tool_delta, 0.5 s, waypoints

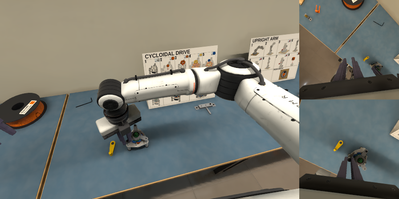R -94 480 215, 0 100 0, 84 0 54, 14. L -346 271 132, 0 100 0, 45 0 89, 21. Base. Head -9 48. Camera 576, 0 74 67, 100 0 0

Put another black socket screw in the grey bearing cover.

R500500500499500500491 L500500500 E499500
